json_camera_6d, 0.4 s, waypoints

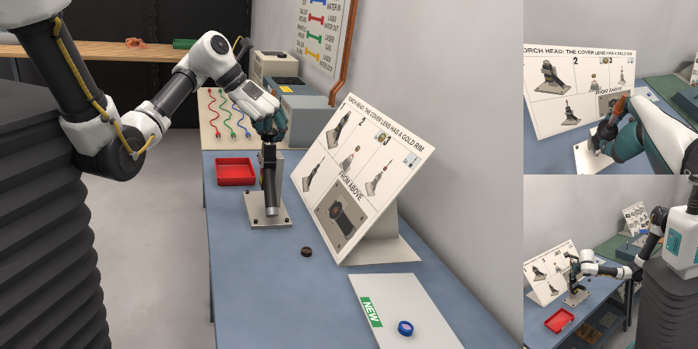R 17 -99 899, 15 70 69, 83 29 -47, 33, tips 15 23 124, 24 72 126, 5 71 125, -10 42 56, -22 42 51. Base. Camera 507, 6 -90 -43
{"arm": {"position": [0.017, -0.099, 0.899], "rotation": [0.534, -0.649, 0.542, 0.832, 0.288, -0.474], "gripper": 0.033, "thumb": [0.015, 0.023, 0.124], "index": [0.024, 0.072, 0.126], "middle": [0.005, 0.071, 0.125], "ring": [-0.010, 0.042, 0.056], "little": [-0.022, 0.042, 0.051]}, "base": [0.000, 0.000, 0.000]}

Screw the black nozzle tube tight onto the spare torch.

{"arm": {"position": [0.015, -0.100, 0.901], "rotation": [0.833, -0.488, 0.260, 0.482, 0.410, -0.774], "gripper": 0.019, "thumb": [0.019, 0.046, 0.117], "index": [0.022, 0.057, 0.122], "middle": [0.006, 0.059, 0.122], "ring": [-0.010, 0.042, 0.056], "little": [-0.021, 0.042, 0.051]}, "base": [0.000, 0.000, 0.000]}
